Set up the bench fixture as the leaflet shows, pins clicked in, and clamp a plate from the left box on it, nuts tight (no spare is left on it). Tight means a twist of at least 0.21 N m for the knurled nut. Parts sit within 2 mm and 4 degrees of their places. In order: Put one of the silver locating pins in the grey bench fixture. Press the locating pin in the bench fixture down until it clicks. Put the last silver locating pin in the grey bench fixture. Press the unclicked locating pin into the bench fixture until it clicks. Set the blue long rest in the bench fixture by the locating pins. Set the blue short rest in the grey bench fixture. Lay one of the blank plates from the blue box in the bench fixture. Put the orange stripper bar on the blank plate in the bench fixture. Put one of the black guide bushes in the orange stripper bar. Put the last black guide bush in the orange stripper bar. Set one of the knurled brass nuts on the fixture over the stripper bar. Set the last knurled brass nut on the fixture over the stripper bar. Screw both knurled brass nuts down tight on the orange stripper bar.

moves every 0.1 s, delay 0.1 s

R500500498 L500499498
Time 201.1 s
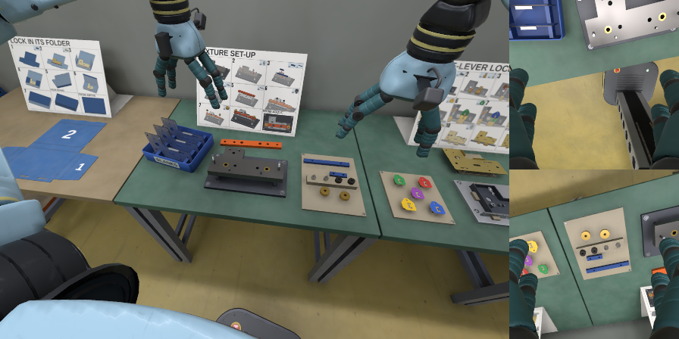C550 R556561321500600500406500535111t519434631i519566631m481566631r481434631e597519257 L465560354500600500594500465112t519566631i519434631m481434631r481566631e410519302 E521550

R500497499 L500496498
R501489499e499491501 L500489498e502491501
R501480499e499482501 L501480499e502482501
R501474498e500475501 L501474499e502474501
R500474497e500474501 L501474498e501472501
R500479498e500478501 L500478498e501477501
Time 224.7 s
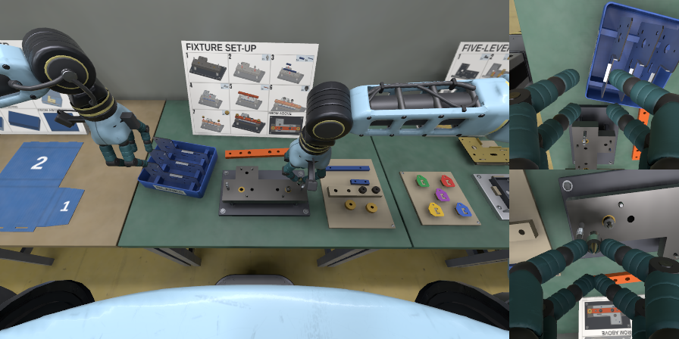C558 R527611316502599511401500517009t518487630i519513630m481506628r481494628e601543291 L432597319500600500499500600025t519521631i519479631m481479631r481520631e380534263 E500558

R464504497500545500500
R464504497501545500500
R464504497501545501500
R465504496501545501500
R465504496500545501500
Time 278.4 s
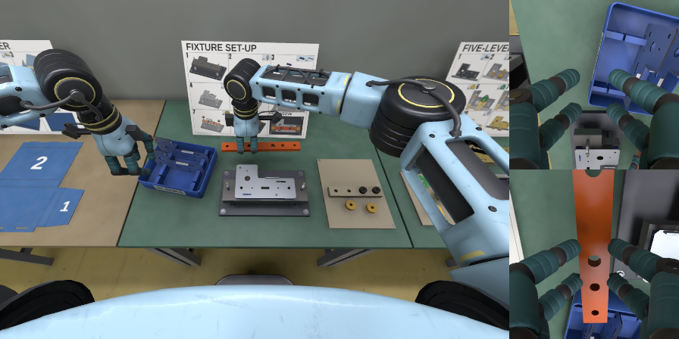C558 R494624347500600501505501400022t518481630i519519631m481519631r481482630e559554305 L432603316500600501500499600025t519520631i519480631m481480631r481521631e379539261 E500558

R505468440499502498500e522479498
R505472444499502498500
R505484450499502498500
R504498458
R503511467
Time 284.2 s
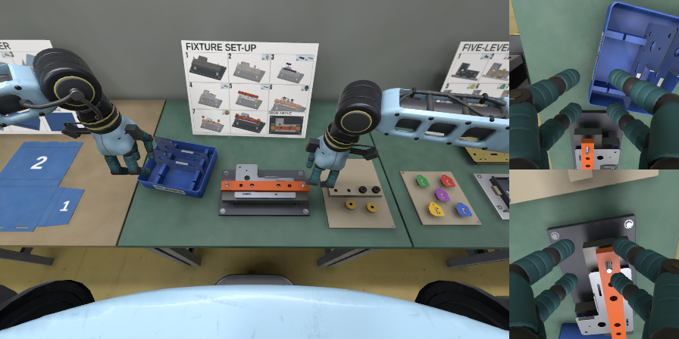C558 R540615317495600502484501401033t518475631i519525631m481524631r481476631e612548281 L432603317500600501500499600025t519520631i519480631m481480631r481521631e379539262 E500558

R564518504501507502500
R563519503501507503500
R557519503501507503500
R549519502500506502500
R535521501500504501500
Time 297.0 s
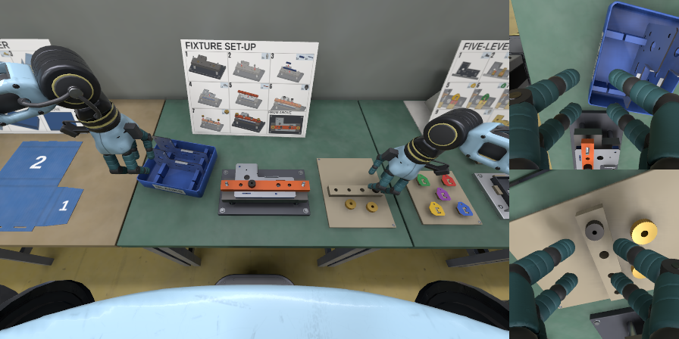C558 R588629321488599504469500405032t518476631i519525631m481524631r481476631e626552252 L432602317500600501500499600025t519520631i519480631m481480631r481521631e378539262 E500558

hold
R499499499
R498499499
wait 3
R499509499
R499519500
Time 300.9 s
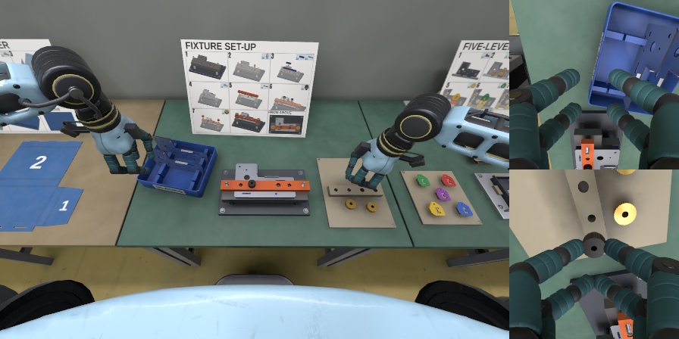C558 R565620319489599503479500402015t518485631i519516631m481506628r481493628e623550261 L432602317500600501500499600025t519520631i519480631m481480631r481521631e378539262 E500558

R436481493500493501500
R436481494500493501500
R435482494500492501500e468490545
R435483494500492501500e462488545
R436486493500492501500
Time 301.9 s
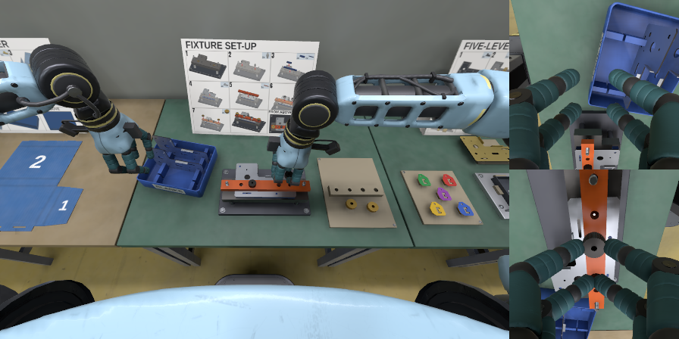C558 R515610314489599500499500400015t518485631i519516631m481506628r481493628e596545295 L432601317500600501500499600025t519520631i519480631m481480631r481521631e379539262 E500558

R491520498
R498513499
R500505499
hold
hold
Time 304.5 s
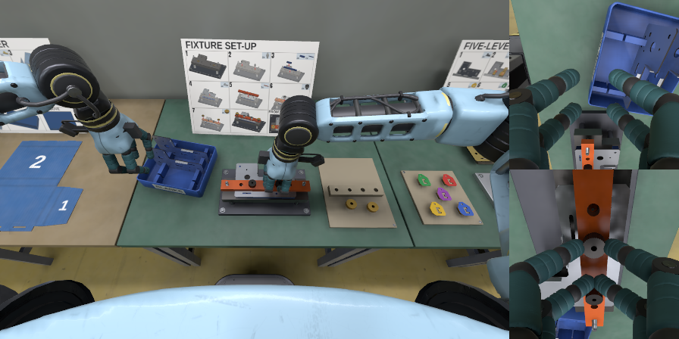C558 R512620314488599500500500400015t518485631i519516631m481506628r481493628e592550297 L432601317500600501500499600025t519520631i519480631m481480631r481521631e379539262 E500558

Rt500501500i500501500m500499500r500499500
Rt500498500i500502500m500502500r500498500
Rt500496500i500504500m500504500r500496500
Rt500489500i500510500m500514502r500487502
Rt500487500i500511500m500518503r500483503
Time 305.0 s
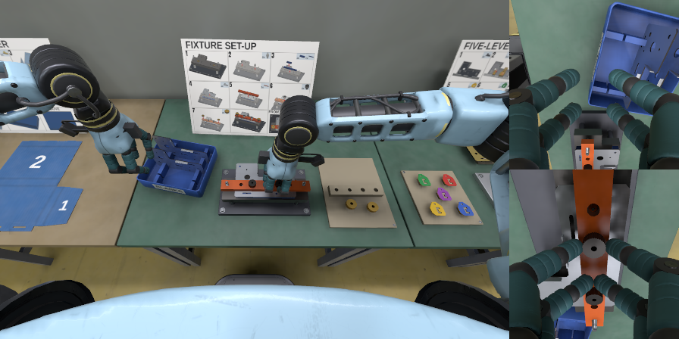C558 R512620314488599500500500400019t518482631i519518631m481508628r481491628e592550297 L432601317500600501500499600025t519520631i519480631m481480631r481521631e379539262 E500558

Rt500492500i500508500m500516502r500485502
Rm500511501r500490501
Rr500494501
hold
Rm500502501
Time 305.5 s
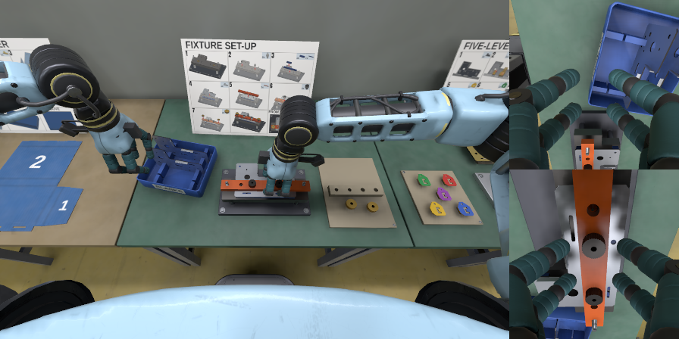C558 R512620314488599500500500400040t518471631i519528631m481527630r481474630e592550297 L432601317500600501500499600025t519520631i519480631m481480631r481521631e379539262 E500558

hold
R502494499500502500500
R505485498499507500500
R511479497498515500500e510487494
R519479496497526499500
R526485495496535498500
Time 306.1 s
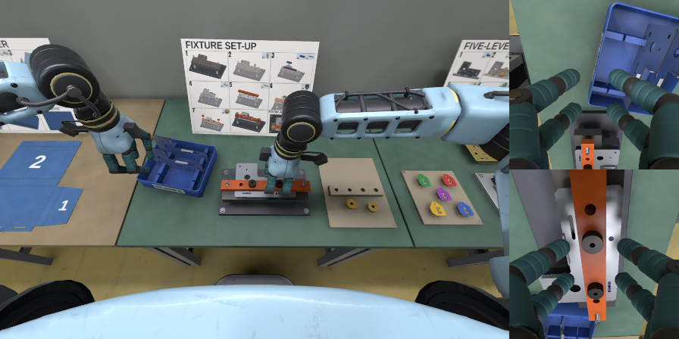C558 R512618313488599500496499400041t518471631i519528631m481529631r481472631e593549297 L432601317500600501500499600025t519520631i519480631m481480631r481521631e379539262 E500558

R529492495495540498500
R530497495495542499500
R530499495495543499500
R530500494495543498500
R530501494495543498500e520498482
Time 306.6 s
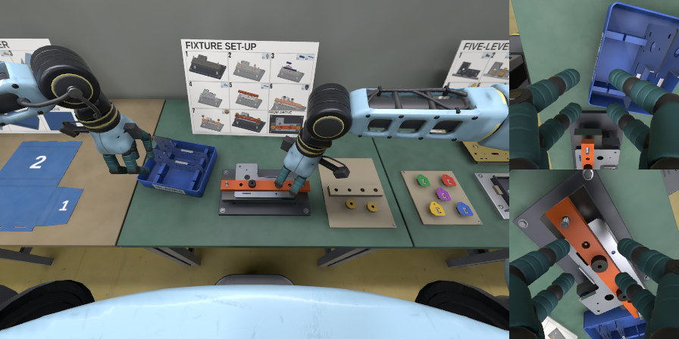C558 R523613312489599500447494415041t518471631i519528631m481529631r481472631e603547290 L432602317500600501500499600025t519520631i519480631m481480631r481521631e378539262 E500558

R530502495496543498500
R530502495496543498500
R530502495496543498500
R530502494496543499500
R530502494497543498500
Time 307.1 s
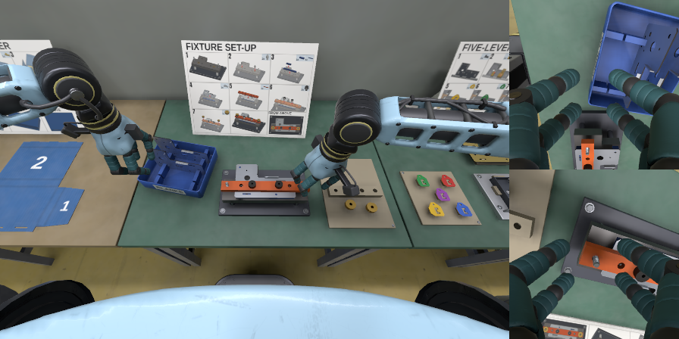C558 R537615310492600500405492469041t518471631i519528631m481529631r481472631e611548282 L432602317500600501500499600025t519520631i519480631m481480631r481521631e378539262 E500558

R530503494497543498500
R530505494497543498500
R529507495497543499500
R529508495497543499500
R530508495497543498500
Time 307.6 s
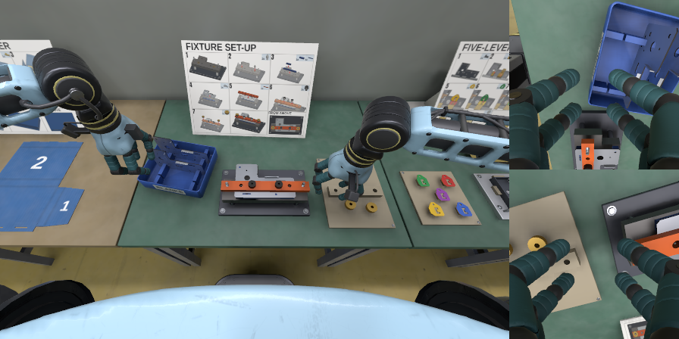C558 R549616308493600500405494531041t518471631i519528631m481529631r481472631e619550271 L432602317500600501500499600025t519520631i519480631m481480631r481521631e378539262 E500558

R530509494497543498500
R530509494498543498500
R530509494498543498500
R529508494498543498500
R529508495499543498500
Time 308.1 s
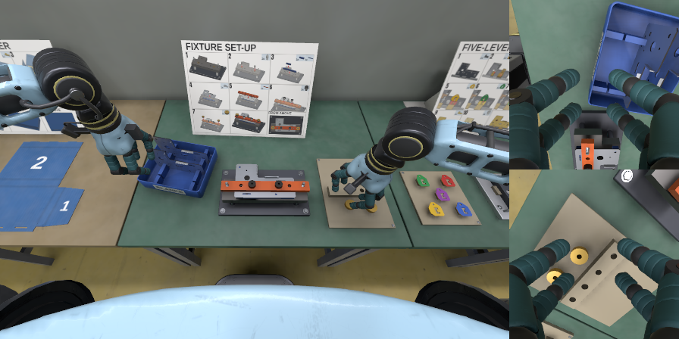C558 R562620306495600500442497581041t518471631i519528631m481529631r481472631e624551261 L432602317500600501500499600025t519520631i519480631m481480631r481521631e378539262 E500558

R529508495499543498500
R530509494499543499500
R530508494499543499500
R530509494499543498500
R529508495499543498500
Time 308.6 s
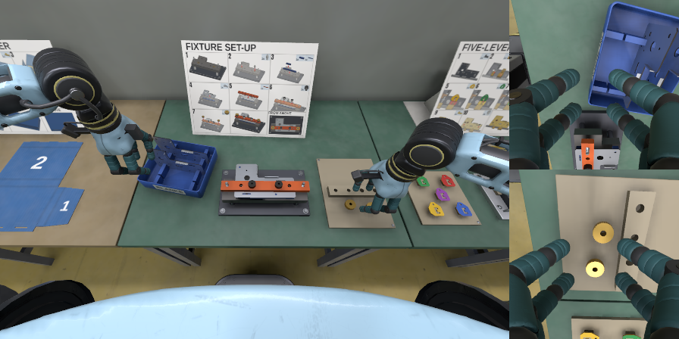C558 R574624305497600500501500600041t518471631i519528631m481529631r481472631e627552250 L432602317500600501500499600025t519520631i519480631m481480631r481521631e378539262 E500558

R529510495499543498500
R528511495500542498500e502502483
R525515495500537498500e501503486
R519519495500528499500e501503493
R512518497500518499500e500502498
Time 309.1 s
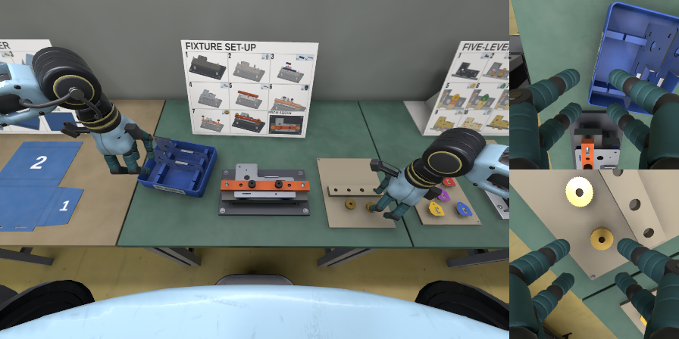C558 R586628303499600500558500581041t518471631i519528631m481529631r481472631e628552242 L432602317500600501500499600025t519520631i519480631m481480631r481521631e378539262 E500558

Re500501501
R502505499
hold
hold
hold
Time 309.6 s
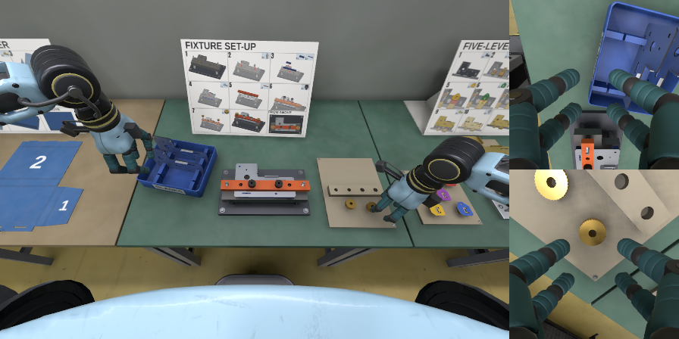C558 R589633303500600500571500571041t518471631i519528631m481529631r481472631e628552241 L432602317500600501500499600025t519520631i519480631m481480631r481521631e378539262 E500558

hold
hold
R499499499
R498499499
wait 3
R500509499
R499519499
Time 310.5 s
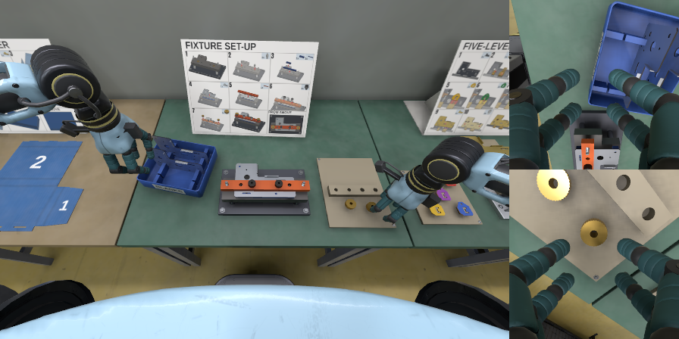C558 R589632302500600500570500571041t518471631i519528631m481529631r481472631e628552242 L432602317500600501500499600025t519520631i519480631m481480631r481521631e378539262 E500558

R499525499
R500524500
R500516499
hold
hold
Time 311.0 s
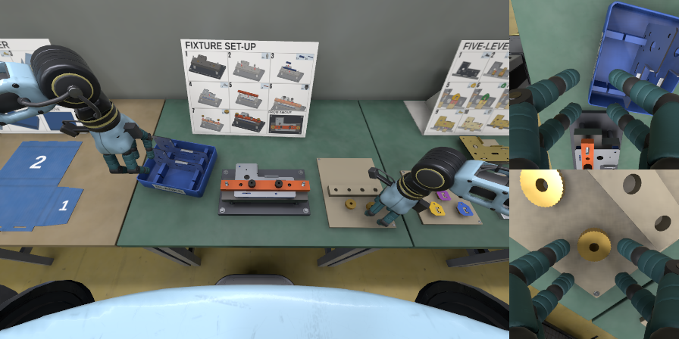C558 R589641303500600500570500571041t518471631i519528631m481529631r481472631e627554245 L432602317500600501500499600025t519520631i519480631m481480631r481521631e378539262 E500558

hold
Rt500506500i500494500m500494500r500506500
Rt500512500i500488500m500487500r500512500
Rt500512500i500488500m500487500r500512500
Rt500502499i500496499m500496499r500504499
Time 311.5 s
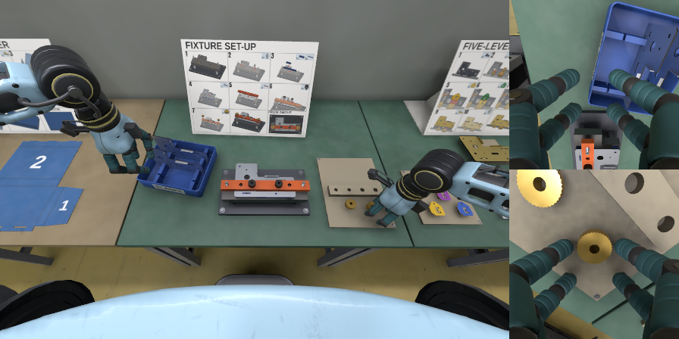C558 R589642302500600500570500571031t518477631i519524631m481524631r481477631e627554245 L432601317500600501500499600025t519520631i519480631m481480631r481521631e378539262 E500558

Rt500504498i500492497m500494497r500506497
Rt500505498i500490496m500493497r500507497
Rt500506498
Rt500507498i500490497
R499498499
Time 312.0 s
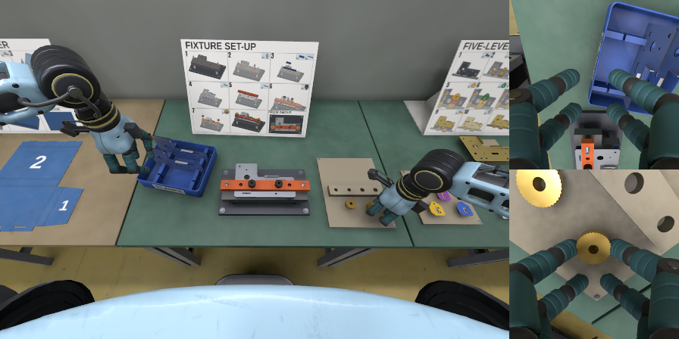C558 R589642302500600500570500571024t518479631i519520631m481512629r481488629e627554245 L432602317500600501500499600025t519520631i519480631m481480631r481521631e378539262 E500558

R499489499
R496479500500499500500
R486472502500495501500
R474470503500490500500
R458470505500485500500
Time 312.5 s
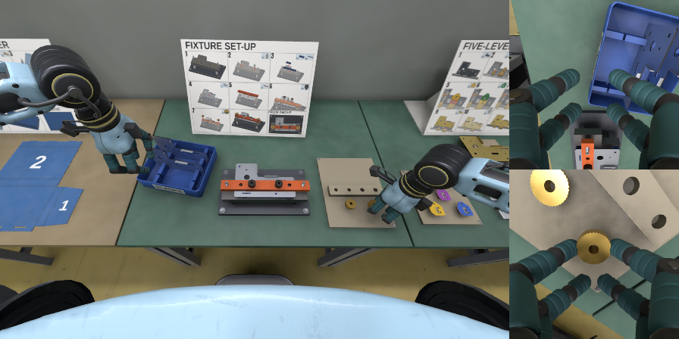C558 R588638302500600500570500571024t518480631i519520631m481511628r481489628e627553244 L432601317500600501500499600025t519520631i519480631m481480631r481521631e378539262 E500558

R446471507500480500500
R438471508500478500500
R435471508500477500500e484500555
R434471508500476500500
R435471508500476501500
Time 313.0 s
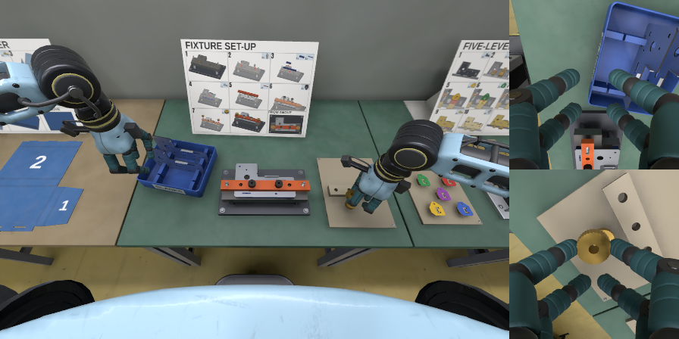C558 R566624306500600500548500588024t518480631i519520631m481511628r481489628e624554259 L432602317500600501500499600025t519520631i519480631m481480631r481521631e378539262 E500558

R436474508500476501500
R436477508500477501500
R435482508500477500500e454496556
R432486508500476501500e448494553
R430488508500475501500
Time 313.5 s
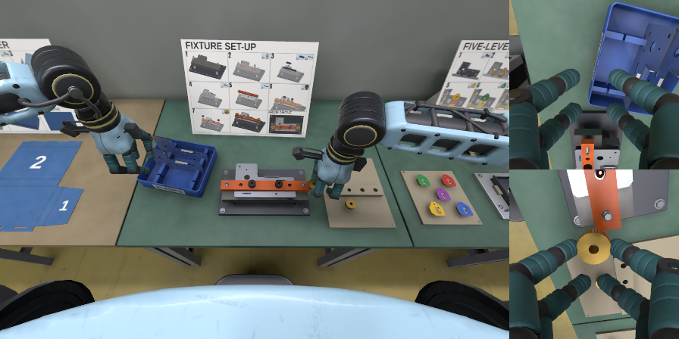C558 R542615309501600500518500598024t518480631i519520631m481511628r481489628e610553283 L432602317500600501500499600025t519520631i519480631m481480631r481521631e378539262 E500558

R430489509500474501500
R430490508500474501500
R431490509501474501500
R431490508501475501500
R434492508501476501500e438496517
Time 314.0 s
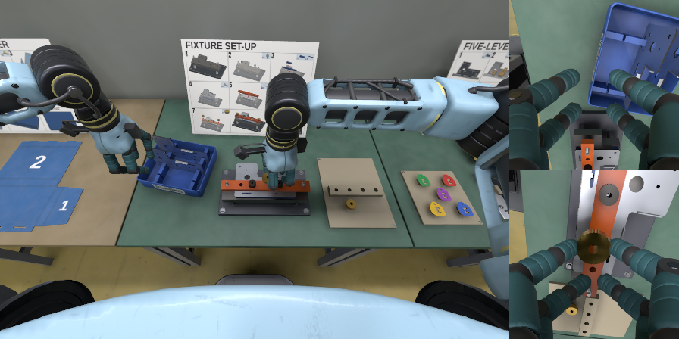C558 R510609313501600499478501598024t518480631i519520631m481511628r481489628e585551301 L432602317500600501500499600025t519520631i519480631m481480631r481521631e379539262 E500558

R443499507501480501500e444498511
R455508506501484502500
R472518504501489502500
R485523502
R495519501501497501500
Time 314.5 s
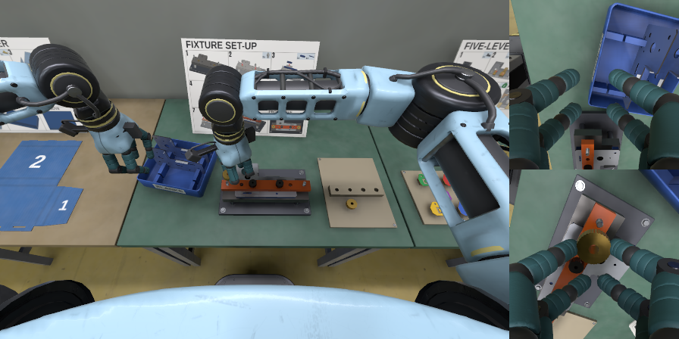C558 R487610316501600500452501588024t518480630i519520631m481511628r481489628e563551305 L432601317500600501500499600025t519520631i519480631m481480631r481521631e379539262 E500558

hold
hold
hold
hold
hold
hold
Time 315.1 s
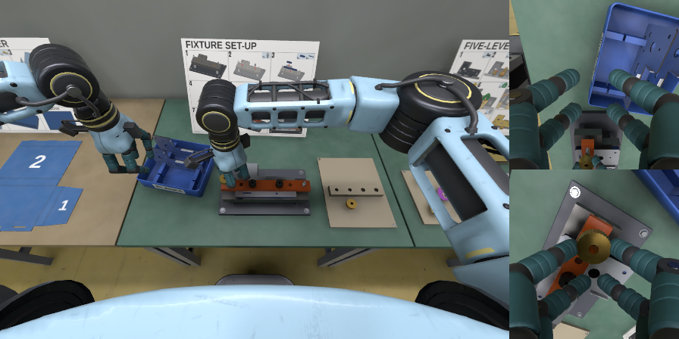C558 R485615316500600500450500586024t518480631i519520631m481511628r481489628e561553305 L432601317500600501500499600025t519520631i519480631m481480631r481521631e379539262 E500558

R503499500
hold
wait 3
R501500499
R501502499
R500503498
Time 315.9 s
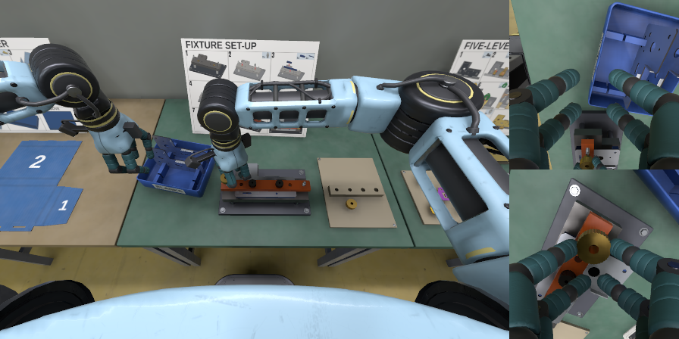C558 R486614316500600500450500586024t518480631i519520631m481511628r481489628e561553305 L432601317500600501500499600025t519520631i519480631m481480631r481521631e379539262 E500558

R500504498
R500505499
R501506499
R501506499
R501506499
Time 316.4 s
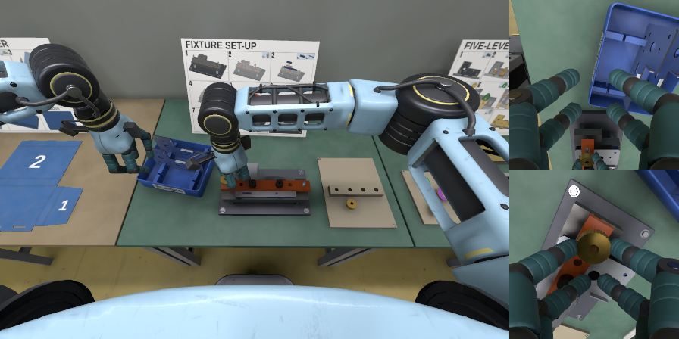C558 R486616316500600500450500586024t518480631i519520631m481511628r481489628e561554305 L432601317500600501500499600025t519520631i519480631m481480631r481521631e379539262 E500558

R501505499
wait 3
Rt500505499i500492498
Rt500502500i500497500
Rt500499500i500501500m500501500r500499500
Rt500497500i500503500m500503500r500497500
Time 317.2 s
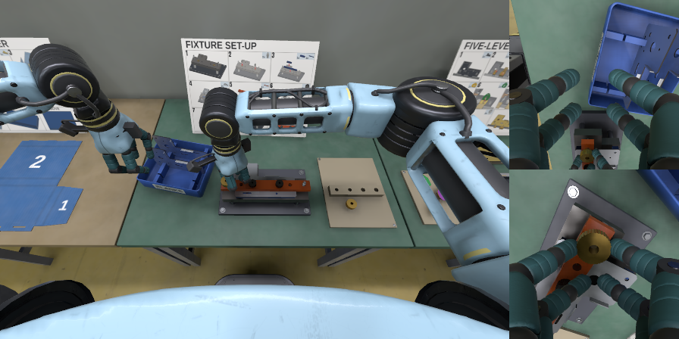C558 R486619316500600500450500586024t518480631i519520631m481511628r481489628e561555305 L432601317500600501500499600025t519520631i519480631m481480631r481521631e379539262 E500558

Rt500495500i500505500m500506501r500494501
Rt500491500i500509500m500514502r500487502
Rt500495500i500506500m500514502r500487502
Ri500503500r500489502
Rm500507501r500493501
hold
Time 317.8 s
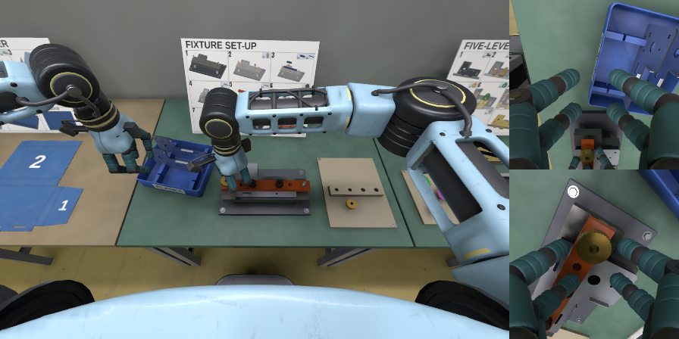C558 R486619316500600500450500586041t518471631i519528631m481523630r481477630e561555305 L432601317500600501500499600025t519520631i519480631m481480631r481521631e379539262 E500558

hold
hold
R502498499r500499500
R504489498500502500500
R509479498500505500500
R520476496500512500500
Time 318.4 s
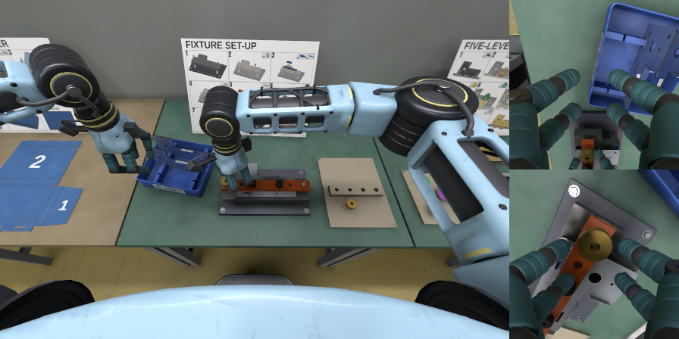C558 R486618316500600500450500587040t518472631i519529631m481528631r481472631e561555305 L432601317500600501500499600025t519520631i519480631m481480631r481521631e379539262 E500558

R532481494500519500500e533490497
R548490492500528500500e547494493
R559497490500535500500e556496488
R567503489499540500500e564501481
R570504488499542500500e564502475
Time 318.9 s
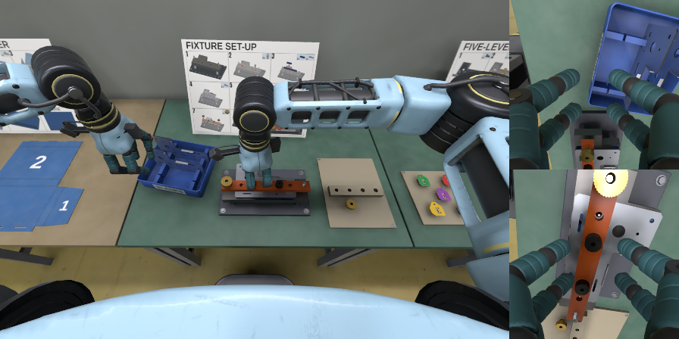C558 R502612314500600501483499598040t518472631i519529631m481528631r481472631e576552304 L432602317500600501500499600025t519520631i519480631m481480631r481521631e379539262 E500558

R571505487499543500500e565501468
R572505487499543499500e563499462
R571505488499543499500
R571506488499543499500
R568512488499541500500
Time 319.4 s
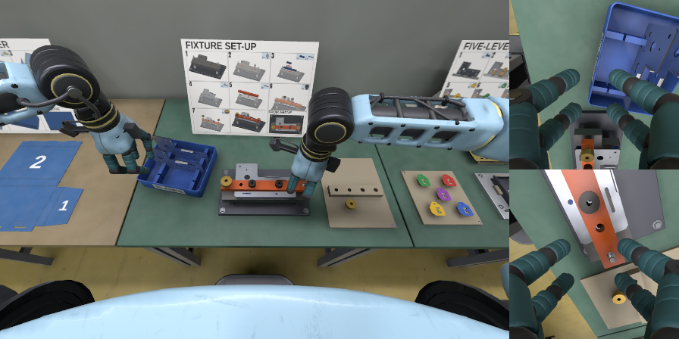C558 R531614310499600501543500590040t518472631i519529631m481528631r481472631e603552290 L432601317500600501500499600025t519520631i519480631m481480631r481521631e378539262 E500558

R566519488499540500500
R564525489499539499500
R563527489499539499500
R560528489499537499500
R554527490500533499500
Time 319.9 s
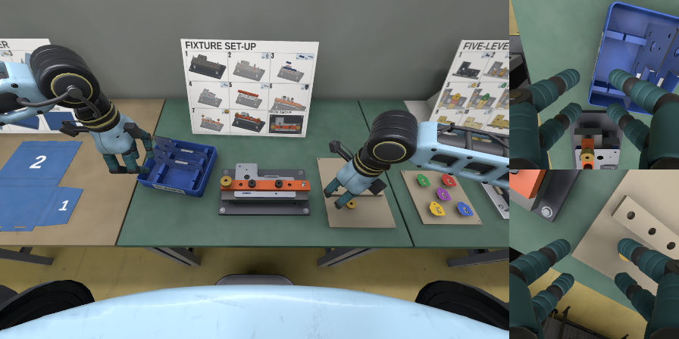C558 R558622306499600500585501552040t518472631i519529631m481528631r481472631e621554267 L432601317500600501500499600025t519520631i519480631m481480631r481521631e378539262 E500558

R541527492500524499500
R526525494500515499500
R513517497
R505509499500503499500
R501502499
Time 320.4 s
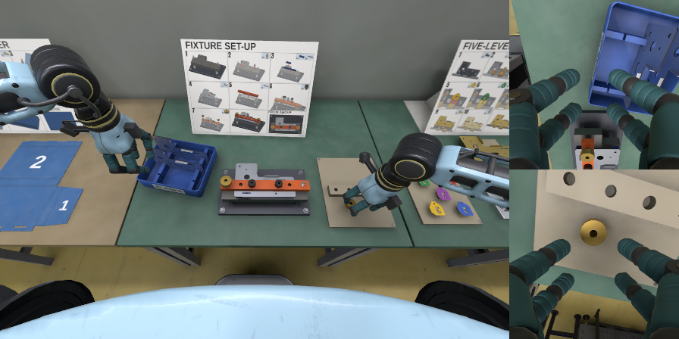C558 R572632303499600500596501527040t518472631i519529631m481528631r481472631e626555254 L432601317500600501500499600025t519520631i519480631m481480631r481521631e378539262 E500558

hold
hold
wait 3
R498499500
hold
hold
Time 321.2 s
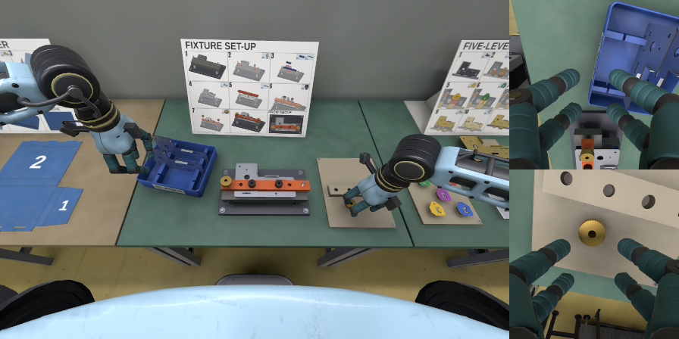C558 R572632303500600500597500526040t518472631i519529631m481528631r481472631e626555254 L432601317500600501500499600025t519520631i519480631m481480631r481521631e378539262 E500558

hold
R500500499
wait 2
R499509499
R499519499
R499525499
R500524498
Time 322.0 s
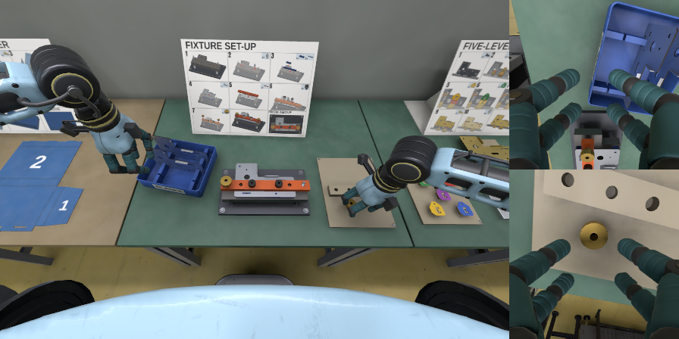C558 R571635304500600500597500526040t518472631i519529631m481528631r481472631e625556255 L432601317500600501500499600025t519520631i519480631m481480631r481521631e378539262 E500558

R500516498
hold
R500502499
hold
hold
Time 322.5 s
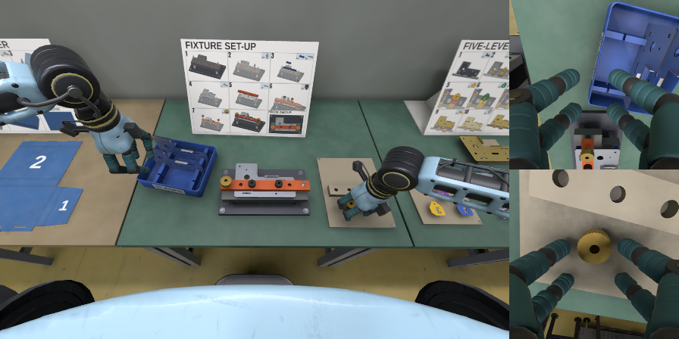C558 R571642303500600500597500526040t518472631i519529631m481528631r481472631e625557257 L432601317500600501500499600025t519520631i519480631m481480631r481521631e378539262 E500558

Rt500511500i500488500m500488500r500511500 L509499499500493500500t500505500i500495500m500495500r500505500
L518500499500485500500
Rt500512500i500488500m500488500r500511500 L532503500500475500500
Rt500501500i500496499m500497499r500502500 L541507500500468500500
Rt500503498i500491496m500496497r500504498 L548510500500462499500
R500498499500499500500t500504497i500490495m500495497r500505497 L551512500500460499500e529487538
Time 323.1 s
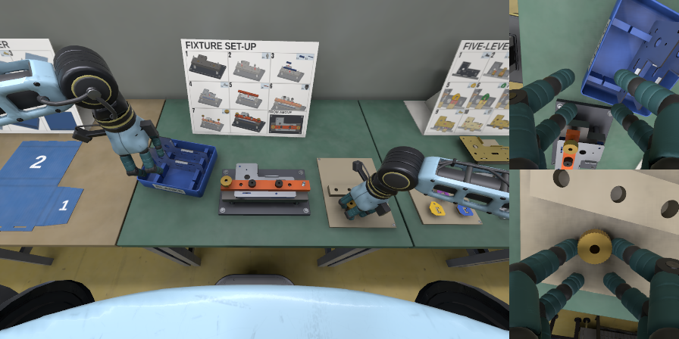C558 R571641304500600500597500526025t518480632i519521632m481516631r481483631e625557257 L440602317499600501476499597034t519525631i519475632m481475631r481525631e382537269 E500558

R499490499500497500500t500509497i500487496m500492497r500508497 L552513500500459499500
R498481499500493500500i500489497m500494499 L551513500500459499500
R495477500500482500500 L551512500500458499500
R492478501500471500500i500488497 L551512500501459499500
R488482501500462500500e498494509 L550512500501459499500
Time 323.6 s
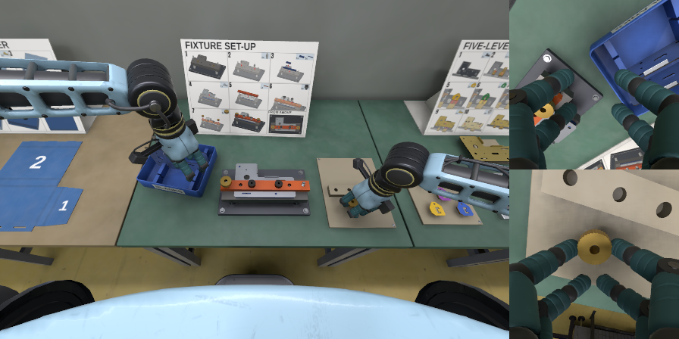C558 R571637303500600500594500534024t518480630i519521631m481509628r481490628e625556256 L461608318499600500426499567035t519525631i519475632m481475631r481526631e396532285 E500558

R487486502500458500500 L548513500501462499500
R487488502500456500500 L539514500500468498500
R487489501500456500500 L529515499500476499500
R487489501500456500500 L516511499500486499500
R486489501500456500500 L507506499
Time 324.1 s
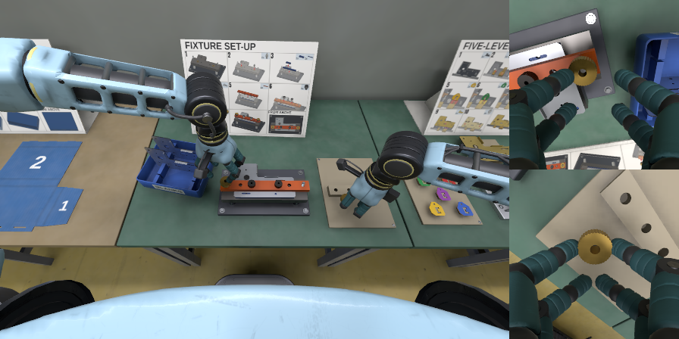C558 R566632304500600500565500576024t518481630i519521632m481509628r481490628e624555259 L479613318499600500403499526035t519525631i519475632m481475631r481526631e411533296 E500558

R487489501500456500500 L501502499501498499500
R487489501500456500500
R487489501500456500500
R487489502500456500500
R487489502500456500500e495495513
